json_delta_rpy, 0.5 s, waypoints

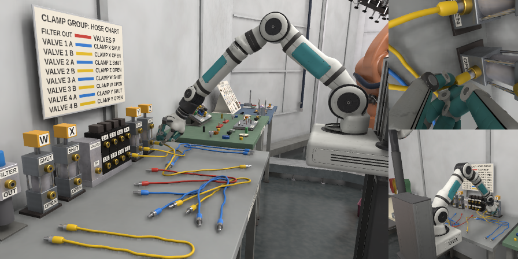R 772 48 58, 56 13 -82, 45 -88 17, 14, tips 0 -10 147, -20 7 93, 16 21 146, -4 8 146, 12 4 124. Base. Camera 123 1132 393, 40 -89 -22, -91 -42 1

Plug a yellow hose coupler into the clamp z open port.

{"arm": {"position": {"x": -1.9, "y": -0.2, "z": -0.2}, "rotation": {"roll": 0.1, "pitch": 0.2, "yaw": 0.0}, "grip": 0.15, "thumb": {"thumb_x": 0.0, "thumb_y": -7.0, "thumb_z": 0.0}, "index": {"index_x": 0.0, "index_y": -0.1, "index_z": 0.9}, "middle": {"middle_x": 0.1, "middle_y": 0.0, "middle_z": -0.1}, "ring": {"ring_x": -6.0, "ring_y": 6.0, "ring_z": 1.0}, "little": {"little_x": 0.4, "little_y": -0.3, "little_z": -0.4}}, "base": {"forward": 0.2, "left": 0.0, "turn_left": 0.0}}
